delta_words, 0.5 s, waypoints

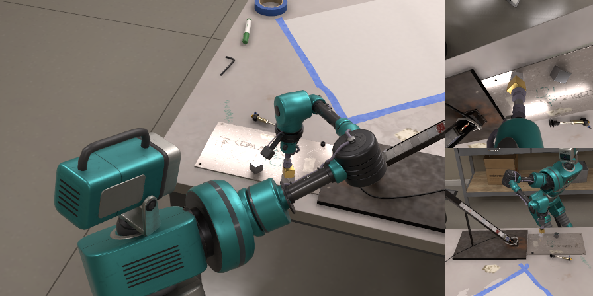R 144 1271 1368, 0 100 0, -91 0 40, 40. Camera 1333, -1 66 75, 100 2 0

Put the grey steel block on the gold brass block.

R left 71 up 3 away 40 tipaway 0
